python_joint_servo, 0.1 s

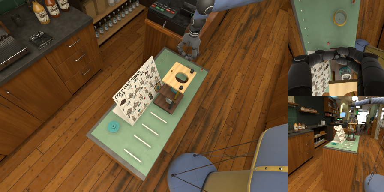R joints 111 56 -122 105 -76 10 -39, 703 -440 1153, -7 0 -100, -99 8 7, 7, tips 0 -17 158, 15 13 160, -15 12 160. Torso joints 928. Base. Camera 583 354 1910, 21 -43 -88, -83 -56 8
arm.servo_j([1.930, 0.977, -2.129, 1.836, -1.324, 0.169, -0.677])
arm.gripper.move(0.007)
arm.move_thumb(0.000, -0.017, 0.158)
arm.move_index(0.015, 0.013, 0.160)
arm.move_middle(-0.015, 0.012, 0.160)
torso.move(0.928)
base.move(0.000, 0.000, 0.000)

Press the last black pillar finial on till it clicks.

arm.servo_j([1.971, 0.921, -2.130, 1.864, -1.325, 0.218, -0.618])
arm.gripper.move(0.000)
arm.move_thumb(0.000, -0.006, 0.152)
arm.move_index(0.015, 0.003, 0.155)
arm.move_middle(-0.015, 0.003, 0.155)
torso.move(0.927)
